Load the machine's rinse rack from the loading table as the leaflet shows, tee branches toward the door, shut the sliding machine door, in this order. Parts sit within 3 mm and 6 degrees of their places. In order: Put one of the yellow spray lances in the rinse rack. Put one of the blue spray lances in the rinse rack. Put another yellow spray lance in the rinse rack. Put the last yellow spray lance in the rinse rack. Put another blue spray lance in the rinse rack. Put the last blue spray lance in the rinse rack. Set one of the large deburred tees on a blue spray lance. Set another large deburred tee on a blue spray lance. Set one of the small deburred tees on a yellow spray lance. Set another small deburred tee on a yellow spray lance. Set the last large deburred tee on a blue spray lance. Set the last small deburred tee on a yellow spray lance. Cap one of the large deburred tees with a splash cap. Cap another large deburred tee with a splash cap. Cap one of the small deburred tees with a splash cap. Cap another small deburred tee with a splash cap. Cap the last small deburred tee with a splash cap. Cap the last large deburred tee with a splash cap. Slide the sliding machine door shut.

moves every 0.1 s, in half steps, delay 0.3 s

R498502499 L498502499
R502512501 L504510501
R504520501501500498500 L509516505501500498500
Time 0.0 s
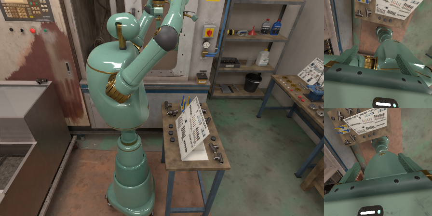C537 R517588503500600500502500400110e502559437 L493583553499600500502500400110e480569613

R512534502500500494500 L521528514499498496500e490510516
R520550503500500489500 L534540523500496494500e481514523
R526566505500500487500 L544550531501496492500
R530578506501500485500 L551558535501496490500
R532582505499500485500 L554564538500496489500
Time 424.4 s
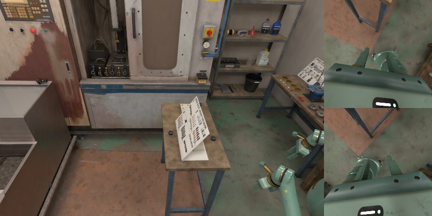C537 R707742453470594517548500588050e794694460 L636739397490594532595500530050e650727318

hold
hold
B501498501
B503496503
B505492505
B508488506
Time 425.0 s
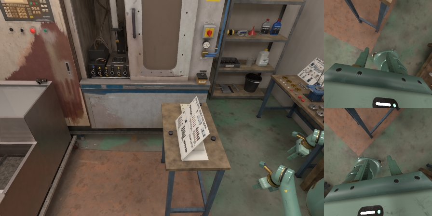C537 R707742453470594517548500588050e794694460 L636740397490594532595500530050e650727318

B511485509
B513482511
B515479513
B517475515
B519472516
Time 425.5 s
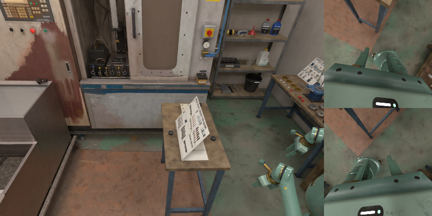C537 R707742458470594516547500588050e793694467 L637739400490594532595500531050e652727323

B521469518
B524467520
B526464522
B527461523
B529459525
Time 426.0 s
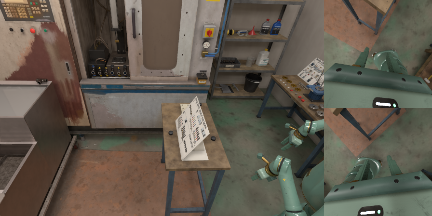C537 R706742474469594514541500591050e791694488 L639739412488594531593500537050e659727335

B531457526
B533455527
B534453528
B535451529
B536449530
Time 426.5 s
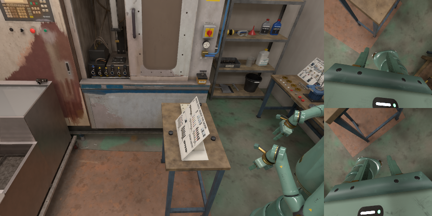C537 R702742497468594512533500594050e786694519 L641739430485594530589500545050e668727355

B537448531
B538448532
B538447532
B539446533
B539446533
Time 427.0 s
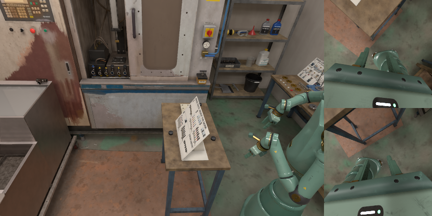C537 R694742526467594508522500597050e776694557 L642739453482594528584500555050e676727381

B539446532
B539446532
B539446533
B538447532
B538448531
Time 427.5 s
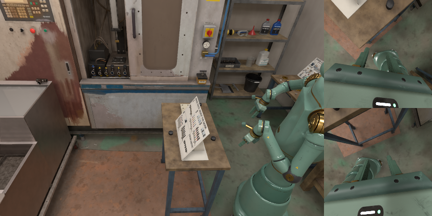C537 R682742557466594504510500599050e759694597 L639739477478594526576500564050e682727410

B537449531
B536449531
B536450530
B534453528
B532455527
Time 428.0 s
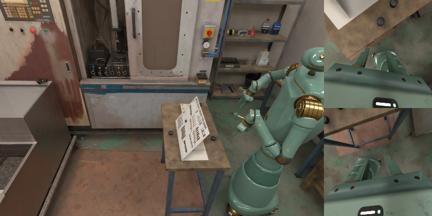C537 R667742585466594500498500600050e739694634 L634739501475594523568500573050e684727440

B532456527
B530458525
B528460523
B526463522
B524466521
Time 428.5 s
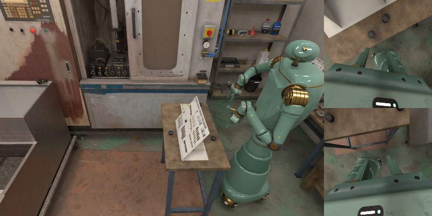C537 R651742608466594496488500599050e717694665 L626739521473594520560500580050e683727466

B522469519
B520471517
B518474515
B516478513
B513481511
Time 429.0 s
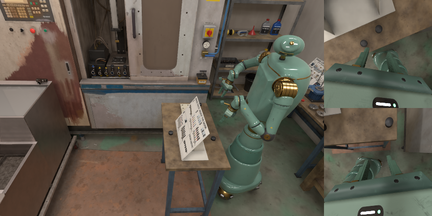C537 R638742624467594494480500598050e698694686 L620739535472594518554500584050e681727485

B511484510
B509488508
B506491505
B503494503
hold
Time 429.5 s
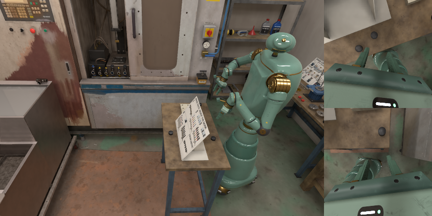C537 R628742634467594492475500597050e686694699 L615740544471594517549500587050e679727497

hold
hold
hold
hold
hold
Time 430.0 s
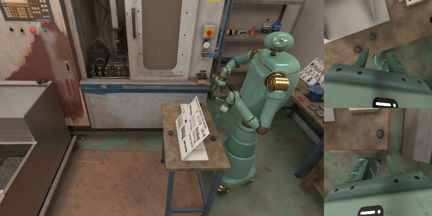C537 R626742636467594491474500597050e684694701 L614739547471594516548500588050e678727500

hold
R496504499 L498504499
R487508500 L494510500500498500500
R477516500 L487520502500496500500
R465522498500502500500 L478528501500494500500
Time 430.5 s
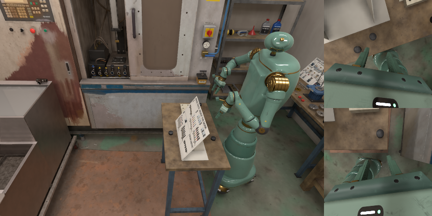C537 R626742636467594491474500597050e684694701 L614739546471594516548500588050e678727500

R456530497 L474538501500494500500
R449534499500502500500 L472544501500492500500
R448536498499502502500 L471546503499492502500
R446536496499502502500 L473546503501492503500
R446538496 L473544503502492501500
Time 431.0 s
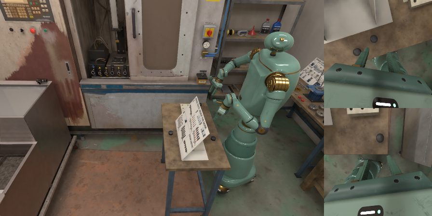C537 R620746636467594492475500597050e680697698 L610745547470594515545500589050e677726499

R448540496499502502500 L474544501500494500500
R453544500 L478546503499496502500
R463548502 L483546500
R475548499 L485542499500498500500
R485544499 L487538500
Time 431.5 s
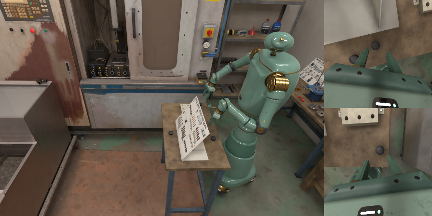C537 R604757635467594492476500597050e674703690 L602759547469594513538500592050e675726499

R492532499 L492528499
R496520501 L496516499
R500508500 L498506499
hold
hold
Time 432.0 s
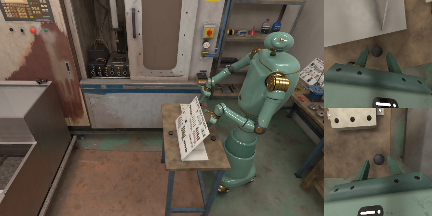C537 R598769635466594492477500597050e672707684 L598770548469594512537500593050e673726499

hold
R500500500
hold
L502496501
L502494501
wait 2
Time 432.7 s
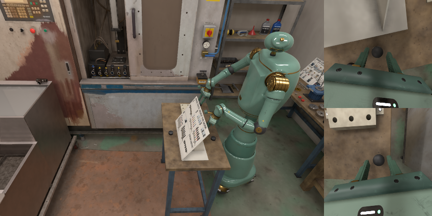C537 R598771635466594492477500597050e672707684 L598770547469594512537500593050e673726498

hold
R500500500 L500500500
R500502500 L498502499
R500506500500502500500 L498506499
R500508500 L500510500
R500510500 L500510500502500501500
R500512500 L500510500
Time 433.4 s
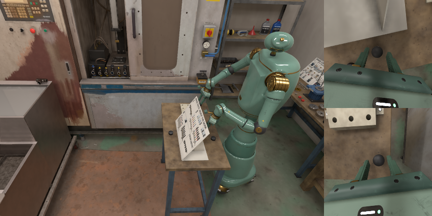C537 R597771635466594492477500597050e672707684 L598770548469594512537500593050e673726499

R500512500 L501510498
R500510500 L500512500
R500510500 L500512500
R501510503 L500510500
R502510501 L500510500
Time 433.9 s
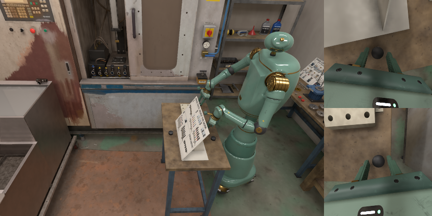C537 R597774635466594492478500597050e672708683 L598773547469594513537499593050e673726498

R500510500 L500512500
R500510500 L500512500
R500508500 L502512501
R500508500 L502510501
R500506500 L500506500
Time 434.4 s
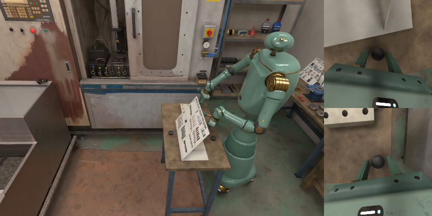C537 R597777635466594492477500597050e672709682 L597776547469594513537500593050e673726498

L500504500
L500502500
R500500500
hold
hold
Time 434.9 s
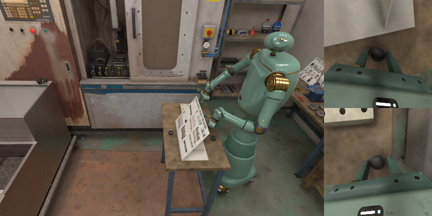C537 R597779635466594492477500597050e672710681 L597779547469594513537500593050e673726498

hold
hold
R500498500
R500494500
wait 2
R500500500500500500460 L500500500500500500460
R500500500500500500460 L500500500500500500460
R500498500500500500460 L500500500500500500462
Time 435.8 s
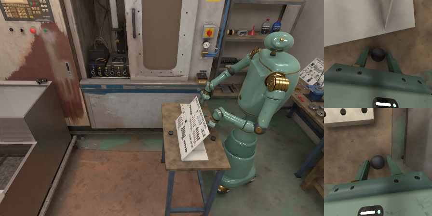C537 R597778635466594492478500597050e672710681 L597779547469594513537500593050e673726498

R500498500
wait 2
R501496498 L502496501
R501492498 L501492503
R500484500 L500482500
R499476502 L499476497
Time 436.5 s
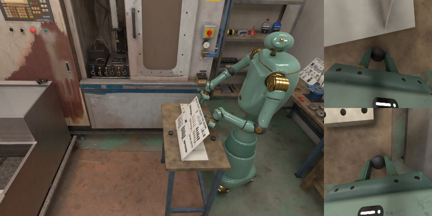C537 R597778635466594492478500597037e672710681 L597779547469594513537500593037e673726498

R500474500 L501474498
R501474498 L502474501
R500482500 L500480500
R500488500 L500488500
L499494502
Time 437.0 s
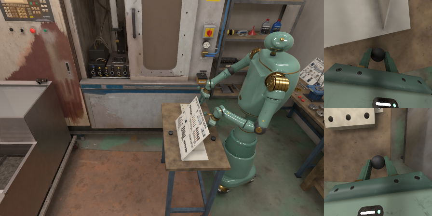C537 R597773635466594492478500597037e672708683 L597774547469594513537500593037e673726498

hold
L500498500
hold
R502498501
R502492501 L503494499
R504482501 L504486499
R508466501 L506472500
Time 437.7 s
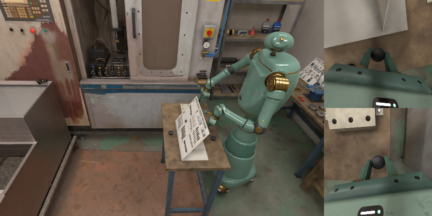C537 R597771635466594492478500597037e671708684 L597771548469594513537500593037e673726499

R513452500 L508460501
R520444499 L514448503500502500500
R527442495 L517444500
R536444489501498498500 L522446499498504499500
R541448485 L525448501498506499500
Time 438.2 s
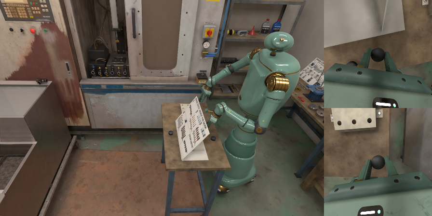C537 R599764635466594492478500597037e672706686 L599766548469594513537499593037e674726499

R547452481 L529450502500506500500
R550454480500498500500 L533452501500508500500
R550456478500496500500 L535450502500508500500
R550458478501496498500 L535450502498508499500
R548460479 L529454502498508499500
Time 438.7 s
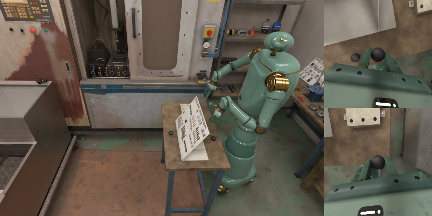C537 R608749632466594492477500597037e674702691 L605751548469594514541500591037e676726500

R540464483501498498500 L525462502501508498500
R528474487 L518472502
R518486492 L512484502498502499500
L506492502
R503498499
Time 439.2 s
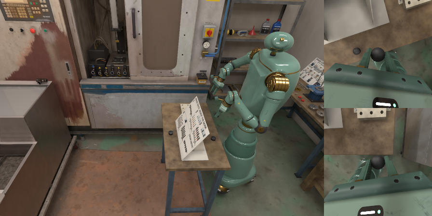C537 R621738627466594492474499597037e675700693 L613739548470594516548500588037e678727503

hold
hold
hold
B499502499
B497504498
B495506496
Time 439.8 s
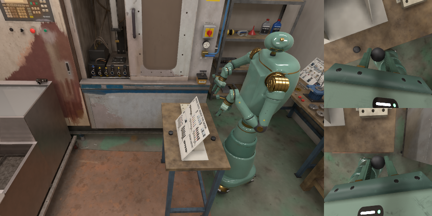C537 R623736626467594492474499597037e674700693 L615737549470594516548501588037e678728505

B494509495
B492512494
B491513493
B490515491
B488518490
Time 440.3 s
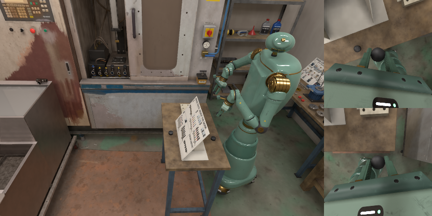C537 R625736624467594492475499597037e677700691 L616737547470594516549501587037e679728503

B486520489
B485521488
B484524487
B482526485
B481527484
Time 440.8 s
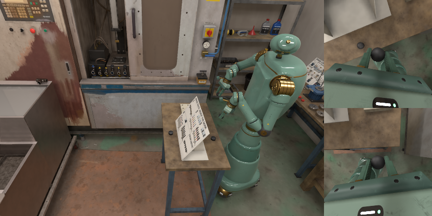C537 R631737617467594493478499598037e685700682 L620737540471594517552501585037e681728494

B480529484
B479531483
B478533482
B477534481
B476535480
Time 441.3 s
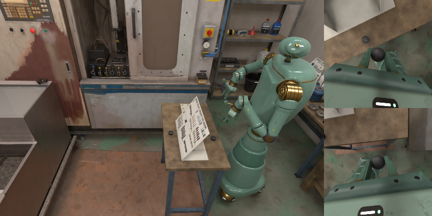C537 R641736606466594495484499599037e699700667 L625737529472594519557501582037e684728480

B475537479
B474538479
B474539479
B473540478
B472541477
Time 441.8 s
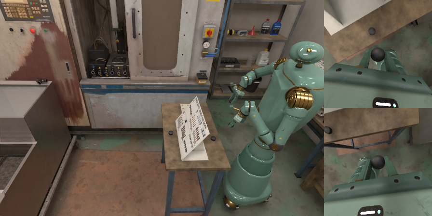C537 R653737590466594497491499600037e715700647 L632737515473594521563501578037e687728461

B472542476
B472542476
B471543476
B471543476
B471544476
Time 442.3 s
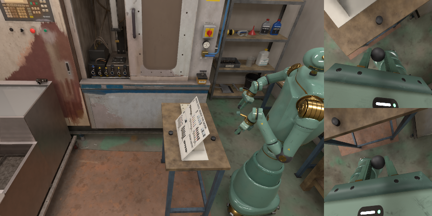C537 R666736570466594500499499600037e732700622 L638737497475594523569501572037e688728439

B470544476
B470544476
B471543476
B471543476
B471543476
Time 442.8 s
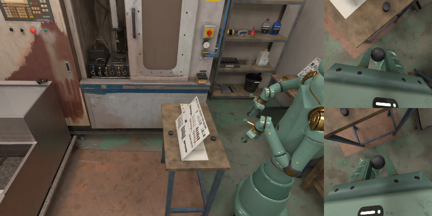C537 R677737548466594503508499600037e748700593 L643737478477594525575501566037e688728415

B472543476
B472542477
B472541477
B473540477
B473540478
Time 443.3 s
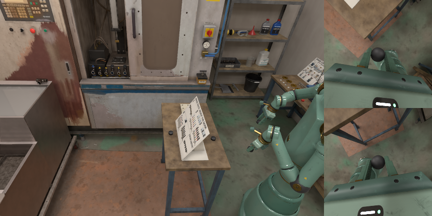C537 R687736525466594506517499598037e762700564 L647737458480594527581501559037e685728392

B474539479
B475537479
B476536480
B476535481
B477533482
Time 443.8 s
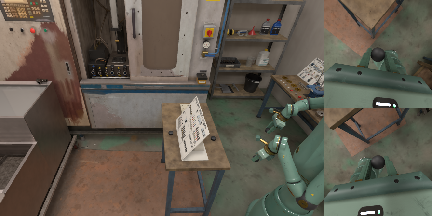C537 R694736502467594509525499597037e772700535 L648737439482594528585501552037e681728370

B478531482
B480530483
B481528484
B482526486
B483524487
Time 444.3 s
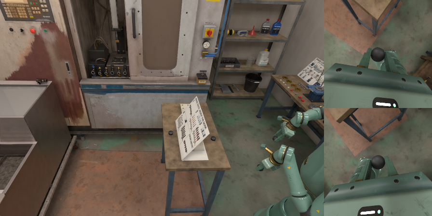C537 R698736483468594512532499595037e778700510 L648737423484594530589501546037e676728352

B485523487
B486521488
B487518490
B489516491
B490514492
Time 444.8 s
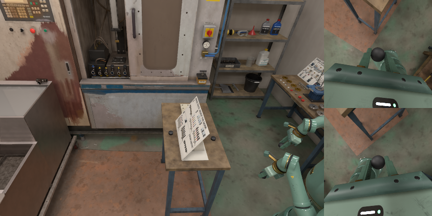C537 R701736468469594513537499593037e782700491 L647737411486594531591501541037e671728339

B492512493
B493510495
B495508496
B497505497
B498502498
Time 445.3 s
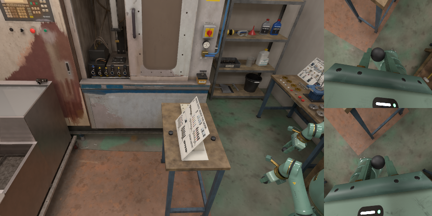C537 R702736459469594514540499591037e784700480 L647737404487594531593501538037e668728331

B499501499
B501503499
B502506499
B502510498
B503513496
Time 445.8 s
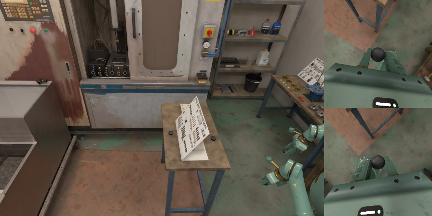C537 R702736457469594515541499591037e784700476 L646737402487594531593501537037e667728328

B505516495
B506520495
B506523494
B507526492
B508530491
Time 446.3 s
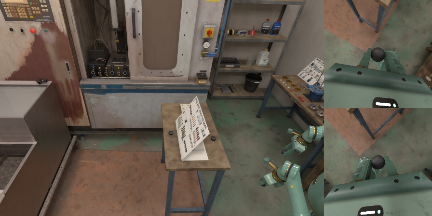C537 R698736454469594515542499591037e780700473 L641736400487594531593501536037e662728326

B509533491
B510536490
B511539489
B512542488
B513545488
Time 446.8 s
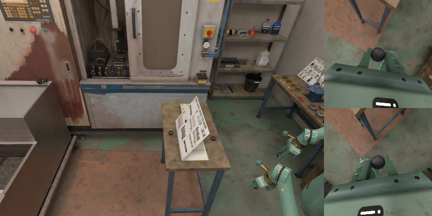C537 R687736448470594516545499589037e769700464 L629737396488594532594501533037e647728321

B513548487
B514550486
B516553485
L484506498501500498500 B517555484
B517557484
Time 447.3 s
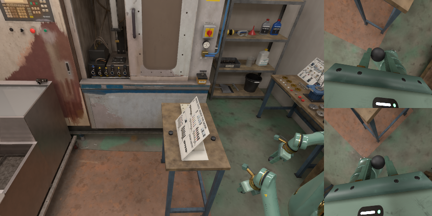C537 R669736439470594517549499587037e752700451 L609737389490594532596501529037e624728314

B517559483
B516560483
B517561483
B518564482
B518566482
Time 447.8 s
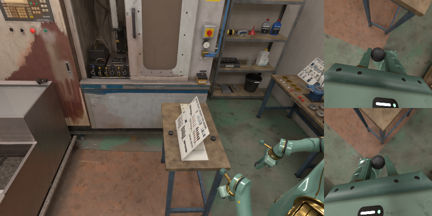C537 R644737429472594519554499584037e729700436 L581737383493594533597500523037e592728306

B519567482
B520568481
B520569480
B520571481
R504506512500500500500 B520572481
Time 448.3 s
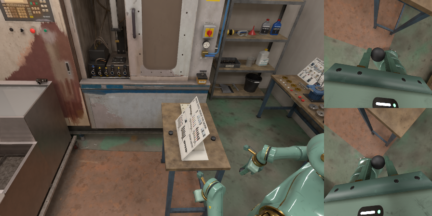C537 R619736419473594521559499581037e701700420 L554737377494594533599500517037e556728300

B521571480
B521571479
B520571479
B520571480
B520572480
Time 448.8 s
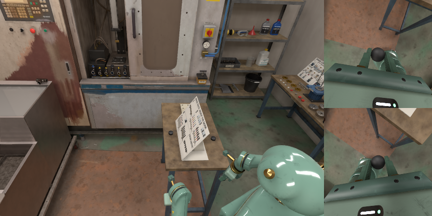C537 R585736409474594523565499576037e672699404 L516736372497594534600500509037e517728298

B520571480
B521570480
B520569481
B520569481
B519568481
